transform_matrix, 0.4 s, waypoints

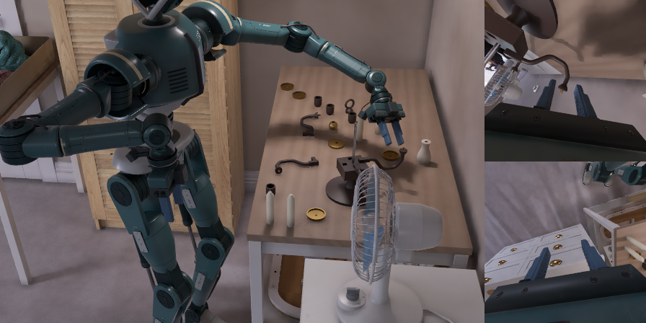R 316 -376 1071, 9 2 -100, -29 96 -1, 60. L 628 338 952, 55 -61 -58, 59 77 -25, 36. Base. Camera 1048 -1286 1940, -43 72 -54, 87 49 -3
right matrix: -0.953 -0.290 0.085 0.316 -0.289 0.957 0.020 -0.376 -0.087 -0.006 -0.996 1.071; gripper: 0.060
left matrix: -0.592 0.592 0.547 0.628 0.205 0.767 -0.608 0.338 -0.780 -0.247 -0.575 0.952; gripper: 0.036
base: 0.000 0.000 0.000

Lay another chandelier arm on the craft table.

left matrix: -0.583 0.588 0.560 0.662 0.188 0.769 -0.611 0.305 -0.790 -0.251 -0.559 0.921
